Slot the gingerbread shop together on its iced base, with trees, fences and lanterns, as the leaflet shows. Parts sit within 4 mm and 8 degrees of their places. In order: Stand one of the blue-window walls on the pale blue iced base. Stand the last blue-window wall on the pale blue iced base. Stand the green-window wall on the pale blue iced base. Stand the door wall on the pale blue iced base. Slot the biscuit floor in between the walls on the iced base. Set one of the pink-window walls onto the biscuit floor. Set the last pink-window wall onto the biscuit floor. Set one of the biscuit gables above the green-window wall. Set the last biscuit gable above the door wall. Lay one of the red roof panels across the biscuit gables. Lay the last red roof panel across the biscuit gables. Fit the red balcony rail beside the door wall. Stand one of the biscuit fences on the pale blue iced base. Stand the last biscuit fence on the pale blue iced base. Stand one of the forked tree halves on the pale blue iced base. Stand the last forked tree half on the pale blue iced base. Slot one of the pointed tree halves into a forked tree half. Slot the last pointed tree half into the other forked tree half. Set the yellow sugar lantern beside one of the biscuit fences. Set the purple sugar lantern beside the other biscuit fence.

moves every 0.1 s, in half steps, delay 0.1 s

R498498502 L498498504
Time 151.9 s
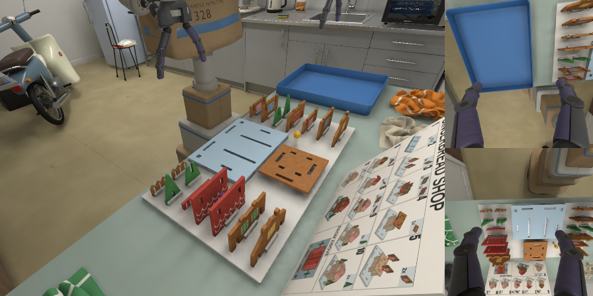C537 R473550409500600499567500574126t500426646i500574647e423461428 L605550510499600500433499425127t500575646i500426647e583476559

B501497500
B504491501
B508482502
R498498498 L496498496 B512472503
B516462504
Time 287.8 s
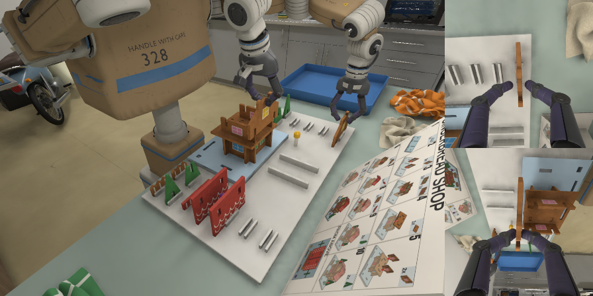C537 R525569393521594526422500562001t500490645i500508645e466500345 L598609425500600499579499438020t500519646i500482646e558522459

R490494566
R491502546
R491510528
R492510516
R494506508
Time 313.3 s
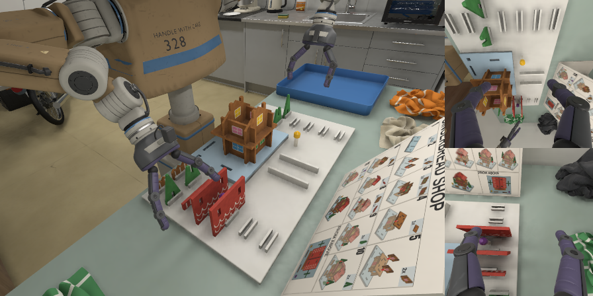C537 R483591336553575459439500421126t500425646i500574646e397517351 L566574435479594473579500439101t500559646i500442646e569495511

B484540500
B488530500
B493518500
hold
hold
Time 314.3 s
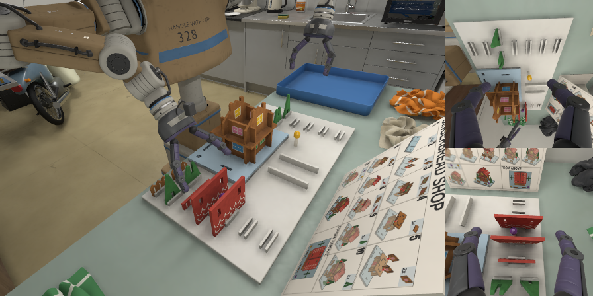C537 R488591352553575459439500421126t500425646i500574646e401517365 L571574451479594473579500439101t500559646i500442646e573495524

hold
Rt500499500i500501500
Rt500492495i500508496
Rt500483489i500518490
Rt500476483i500524485
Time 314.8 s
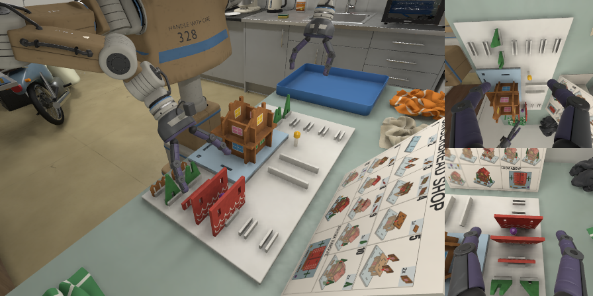C537 R488591352553575459439500421126t500421644i500578645e401517365 L571574451479594473579500439101t500559646i500442646e573495524

Rt500480484i500521485
hold
hold
Rt500499499i500503498
hold
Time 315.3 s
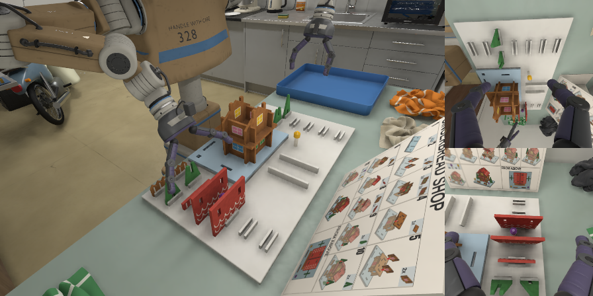C537 R488591352553575459439500421126t500398626i500602629e401517365 L571574451479594473579500439101t500559646i500442646e573495524

R500500504t500501501i500497502
R500506504t500505504i500490507
R498516502t500510508i500490506
R498528502t500505504i500495504
R498540504t500503503i500499500
R498544504t500511508i500490506
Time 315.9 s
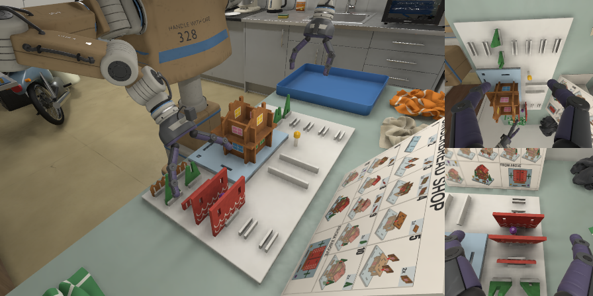C537 R488596352553575459439500421126t500406632i500593635e402520364 L571574451479594473579500439101t500559646i500442646e573495524

R498542504t500512509i500491505e506528498
R498540504t500511508i500491506
R498538504t500504503
R500534504t500502502i500496503
R500534504i500496502
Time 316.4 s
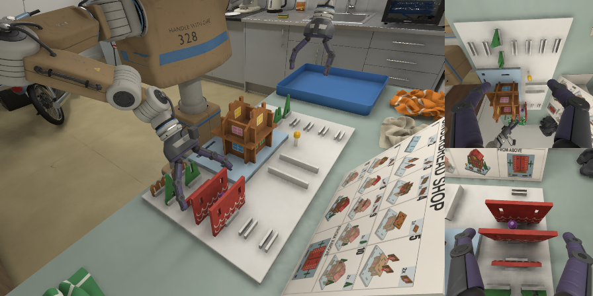C537 R488607352552575459439500421126t500417641i500584641e404526364 L571573451479594473579500439101t500559646i500442646e573496524

R500532502t500509504i500486506
R498526502t500503501i500495502
R498518504t500507503i500489505
R500510504t500496498i500505498
hold
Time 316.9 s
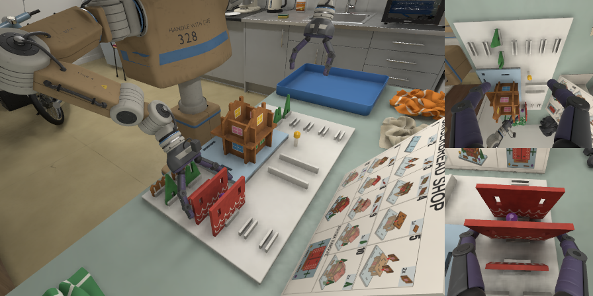C537 R488615352553575459439500421126t500424645i500573646e406529363 L571574451479594473579500439101t500559646i500442646e573496524

Ri500507497
R498496502
hold
hold
hold
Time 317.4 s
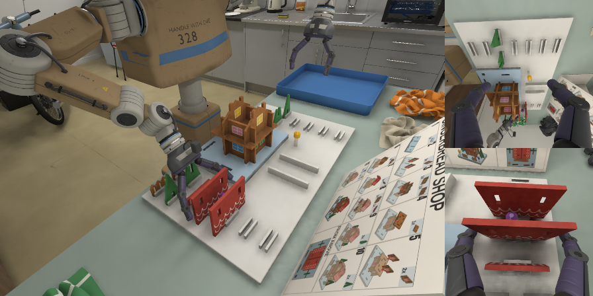C537 R488615352553575459439500421126t500419642i500579643e406529363 L571574451479594473579500439101t500559646i500442646e573496524

hold
Rt500504503i500497502
Rt500507503i500494502
Rt500504502i500497502
Rt500505502i500493503
Rt500500501i500493502
Rt500502501i500497501
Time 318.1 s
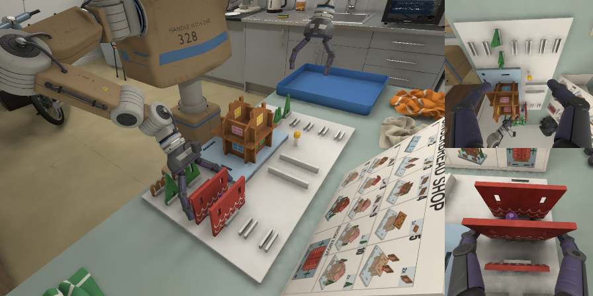C537 R488615352553575459439500421126t500425646i500574646e406529363 L571574451479594473579500439101t500559646i500442646e573496524

Rt500503500i500495500
Rt500505500i500501500
Rt500504502i500494502
Rt500513505i500478505
Rt500522506i500460505
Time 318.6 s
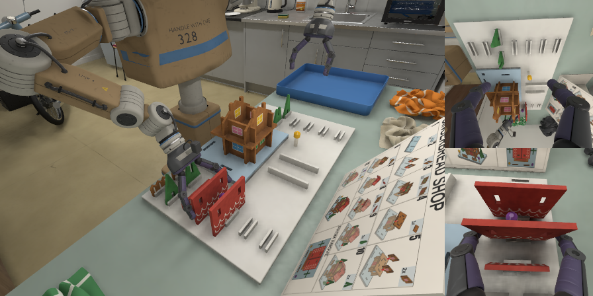C537 R488615352553575459439500421126t500428646i500571647e406529363 L571574451479594473579500439101t500559646i500442646e573496524

Rt500527505i500456503
Rt500527505
hold
Ri500457503
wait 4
R500498504
hold
hold
R500496504
R500492504
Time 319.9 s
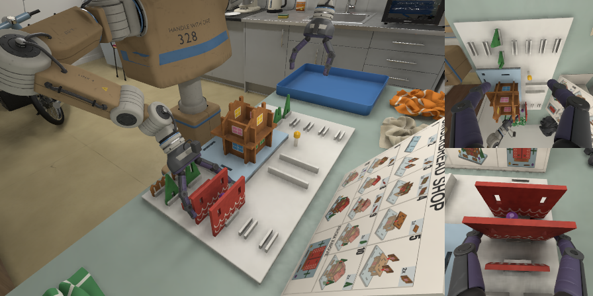C537 R488615352553575460439500421122t500430647i500569647e406529363 L570574451479594473579500439101t500559646i500442646e573496524

R500486502e498502502
R500480502
R498472502
R500466502
R500456502
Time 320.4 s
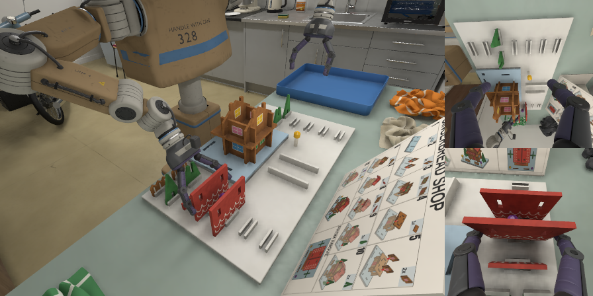C537 R488610352553575459439500421122t500429647i500568647e403528364 L570574451479594473579500439101t500559646i500442646e573496524

R500450502
R500448502
R500452502
R500460502
R500472502
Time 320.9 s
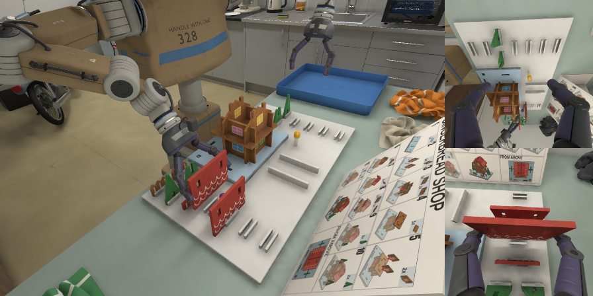C537 R488599352553574459439501421122t500429647i500568647e401523364 L571574451479594473579500439101t500559646i500442646e573496524

R500484502
hold
hold
hold
hold
R502492506502504500500
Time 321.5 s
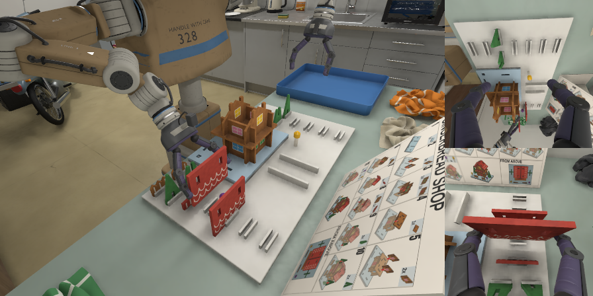C537 R488597352553575459439500421122t500429647i500568647e401523364 L571574451479594473579500439101t500559646i500442646e573496524

R504484508504508502500
R508474512510512502500
R510468514512516502500
R512462516514520502500
R512458516516522504500t500526504i500456502
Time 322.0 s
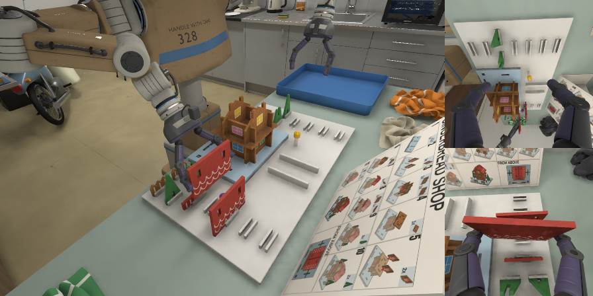C537 R490592354548578460430507429122t500429647i500568647e409517363 L571574451479594473579500439101t500559646i500442646e573496524

R512458516516524504500
R512458516518524503500
R514458518518524503500
R515458520516524504500
R517462526516522504500e548454513
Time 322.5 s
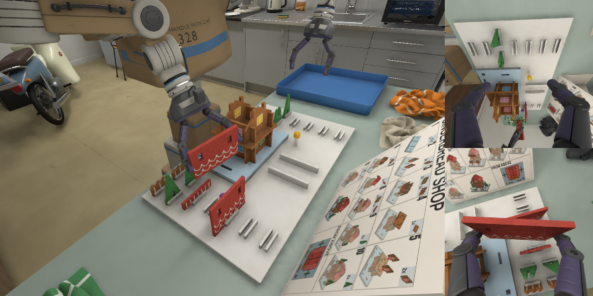C537 R493582358538585464417515447122t500429647i500568647e421507363 L571574451479594473579500439101t500559646i500442646e573496524

R517468532516522504500e546450517
R519472535516522504500
R519474539516522502500e547458519
R519476541518522501500e543456521
R519476541518522501500
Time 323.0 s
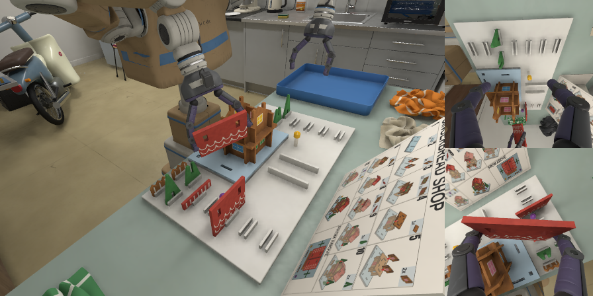C537 R498576367530591471408520467122t500429647i500568648e432495368 L571574451479594473579500439101t500559646i500442646e573496524

R519476539518522503500e539468523
R519476539516522502500e535466527
R519474539516522502500
R519476539518522501500
R519476539518522503500
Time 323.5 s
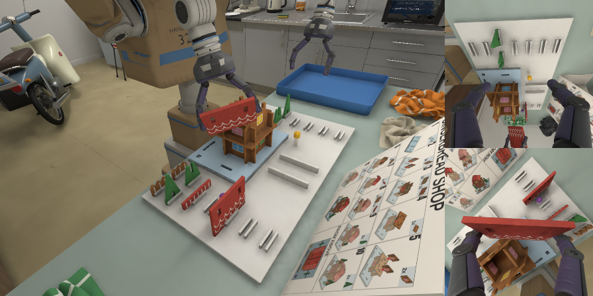C537 R503571377523595480403522489122t500429647i500567648e440488373 L571574451479594473579500439101t500559646i500442646e573496524

R519476541518522501500
R519476541516522502500
R519480541516522502500
R521484543518522501500e529486521
R521490543518522501500e527482523
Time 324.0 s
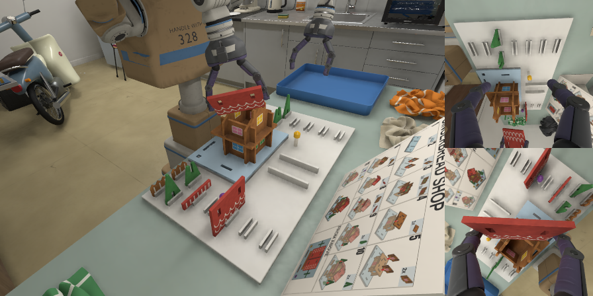C537 R509566387519598490403520512122t500429647i500567648e447485378 L571574451479594473579500439101t500559646i500442646e573496524

R519496545516522502500
R519500549518522501500
R519502549518522501500
R521502549518522501500
R519504547516522502500
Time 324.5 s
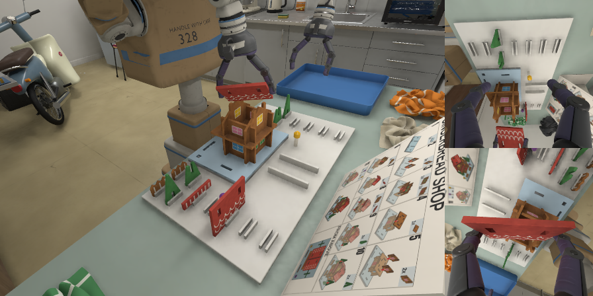C537 R514567399516599502407514534122t500429647i500567648e454485381 L571574451479594473579500439101t500559646i500442646e573496524

R519504549516522502500
R519504549518522501500
R519504549518522501500
R519514547518522501500
R519524545516520502500
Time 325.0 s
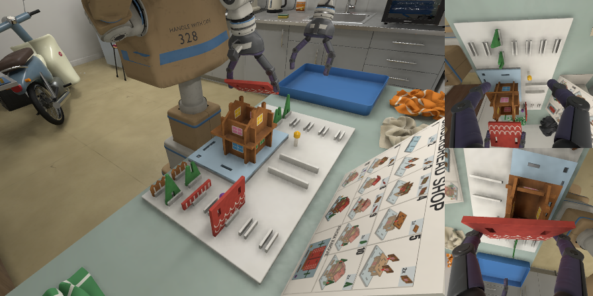C537 R520569412516598513416506553122t500429647i500567648e460490382 L571574451479594473579500439101t500559646i500442646e573496524

R515532540514516500500
R511536530510512500500
R505532518506508500500
R500524508
R498514502
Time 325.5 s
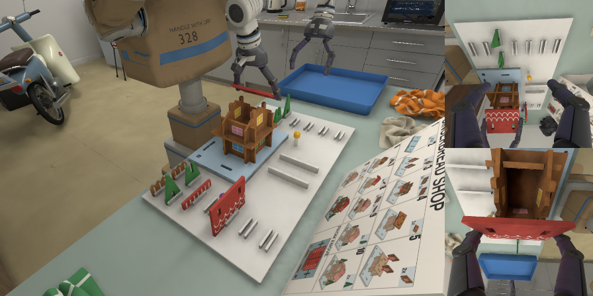C537 R523578419516597519421501562122t500429647i500567648e465497381 L571574451479594473579500439101t500559646i500442646e573496524

R498506500
hold
hold
R498498502
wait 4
R496496500
R494496500
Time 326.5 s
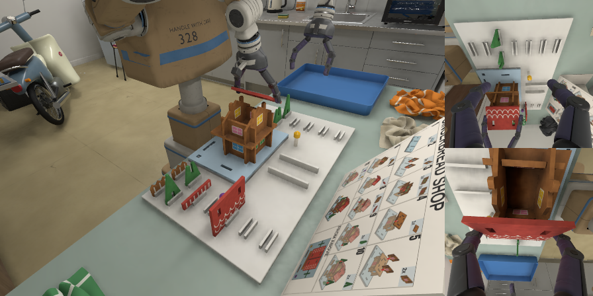C537 R523579419517597519421501562122t500429647i500567648e465498381 L571574451479594473579500439101t500559646i500442646e573496524

hold
R496498500
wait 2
R498500502
R496502502
R496504502
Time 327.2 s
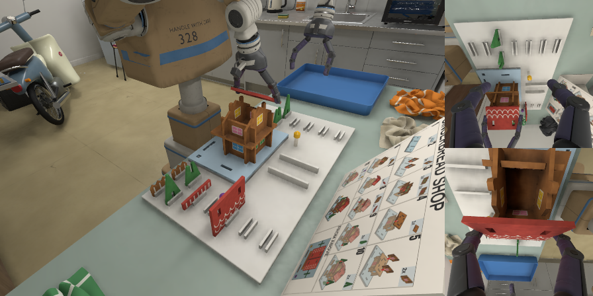C537 R523579419517597519421501562122t500429647i500567648e465498381 L571574451479594473579500439101t500559646i500442646e573496524

R496504500502500500500
R496504500
R496504500
hold
hold
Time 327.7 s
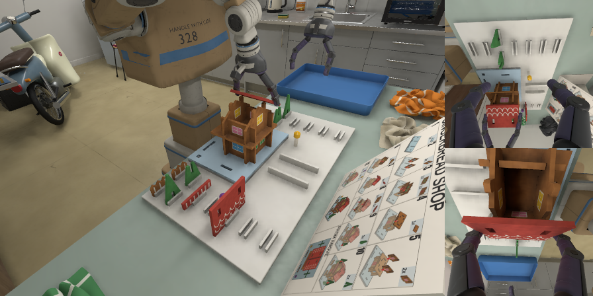C537 R523581419517597520421501562122t500429647i500567648e465499380 L571574451479594473579500439101t500559646i500442646e573496524

hold
hold
hold
R496498502
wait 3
R496498502
R496500502
hold
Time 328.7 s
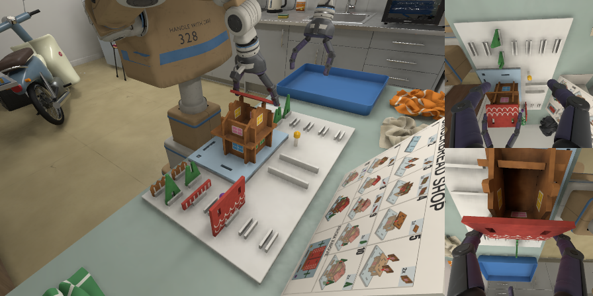C537 R522581419517597520421501561122t500429647i500567648e465499380 L571574451479594473579500439101t500559646i500442646e573496524

R498502500
R498502500
R496502500
R496500502
hold
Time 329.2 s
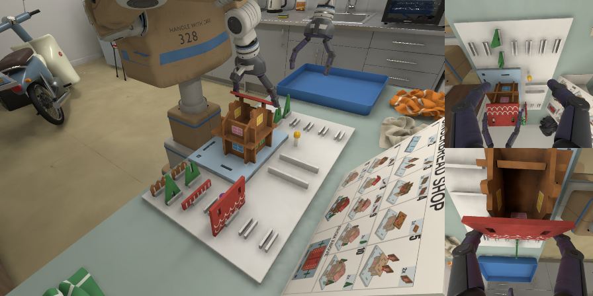C537 R522582419517597520421501562122t500429647i500567648e465500380 L571574451479594473579500439101t500559646i500442646e573496524

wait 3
R498498500
hold
R500502502
R500502502
R498504502
R498504502
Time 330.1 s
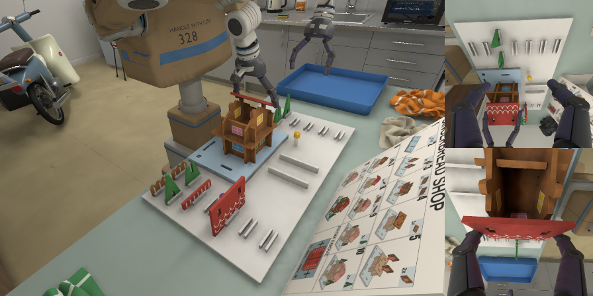C537 R523583419517597520421501562122t500429647i500567648e465501380 L571574451479594473579500439101t500559646i500442646e573496524

R498506502
R498504500
R498504500
R496504500
R496504502
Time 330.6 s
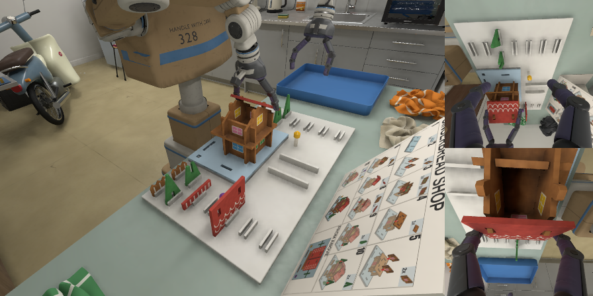C537 R523585419517597520421501562122t500429647i500567648e465502380 L571574451479594473579500439101t500559646i500442646e573496524

R496504502
R498502502
R498502500
hold
hold
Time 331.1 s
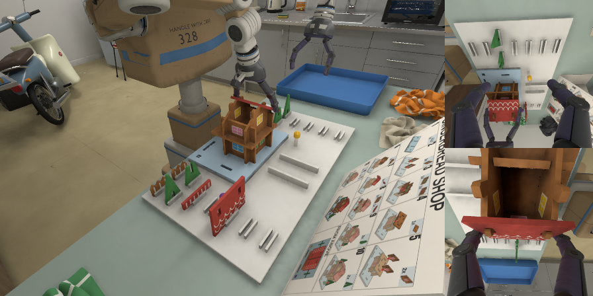C537 R523587419517596520421501561122t500429647i500567648e466503380 L571574451479594473579500439101t500559646i500442646e573496524

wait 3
Rt500513504i500479504
Rt500499500i500500501
Rt500498500i500502500
hold
R498496502t500499500i500500501
Rt500498499i500502500
Rt500490495i500511495
Rt500492495i500510495
Rt500495497i500508496
hold
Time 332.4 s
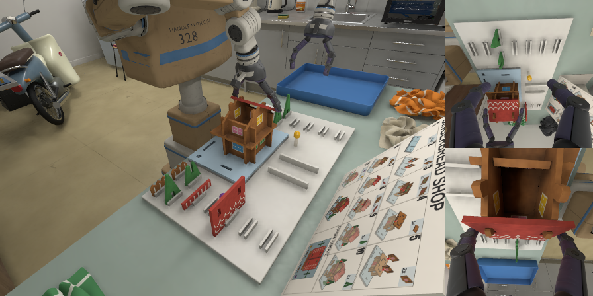C537 R523587419517597520421501562126t500418642i500579644e466503380 L571574451479594473579500439101t500559646i500442646e573496524

hold
Rt500501500
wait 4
R496492500
R496482500
R496468502
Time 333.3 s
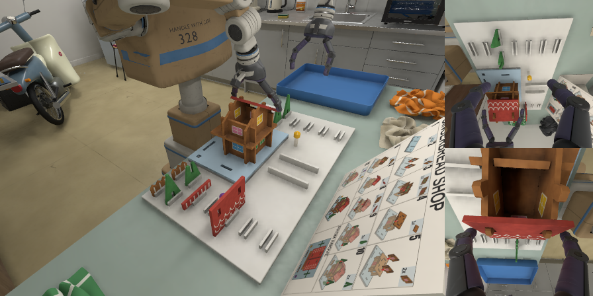C537 R522585419517597520421501562126t500419642i500581643e465502380 L571574451479594473579500439101t500559646i500442646e573496524

R498460502
R498454498
R496456492500504498500
R491464480500510496500
R485476462502518494500
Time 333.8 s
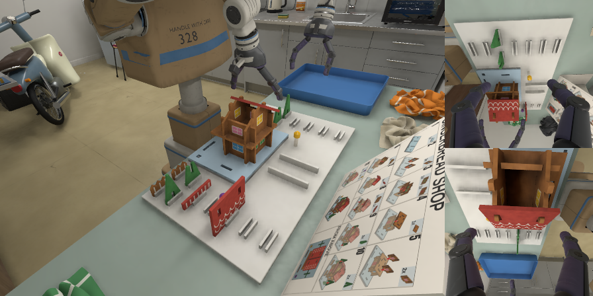C537 R522576418518596520422502563126t500419642i500581643e463497380 L571574451479594473579500439101t500559646i500442646e573496524

R478488447502524490500
R474496437502530488500
R472500433502532488500
R472500433502532488500
R474500433502534488500e435514472
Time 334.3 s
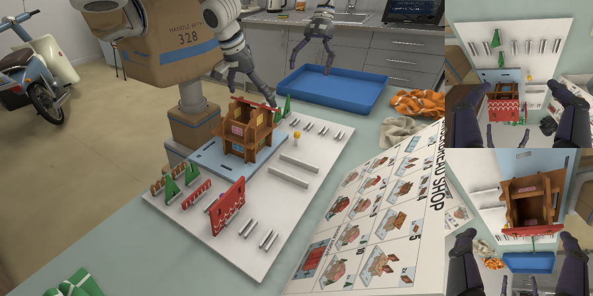C537 R517574403531594516440507580126t500419642i500581643e449499371 L571574451479594473579500439101t500559646i500442646e573496524

R474500433502534488500
R474500433502532488500
R474502433502532488500
R474502435500532488500
R476502435500534488500
